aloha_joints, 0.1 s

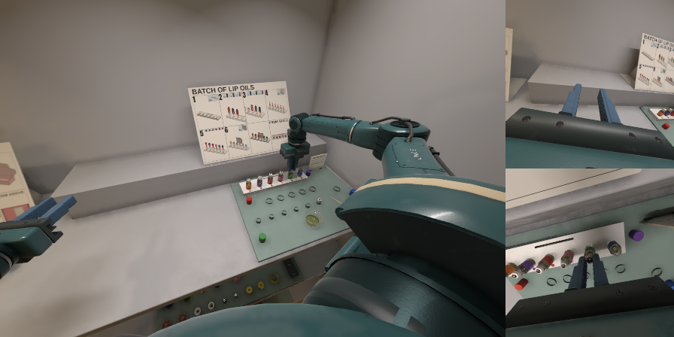R joints 80 72 -91 70 90 -79 17, 460 -544 86, 1 -1 -100, -31 -95 0, 12. L joints -61 136 33 118 -36 -43 -36, 561 141 244, 86 -50 -14, -50 -86 0, 32. Torso joints 415. Base. Head -37 38. Camera 97 -52 536, 63 -48 -61, -61 -79 0
[-1.071, 2.365, 0.582, 2.061, -0.637, -0.751, -0.632, 0.29, 1.394, 1.251, -1.584, 1.229, 1.574, -1.376, 0.293, 0.11, 0.415, 0.000, 0.000, 0.000, -0.654, 0.659]

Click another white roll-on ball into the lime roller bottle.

[-1.069, 2.363, 0.581, 2.063, -0.636, -0.750, -0.633, 0.29, 1.406, 1.260, -1.575, 1.243, 1.571, -1.401, 0.297, 0.07, 0.415, 0.000, 0.000, 0.000, -0.652, 0.659]
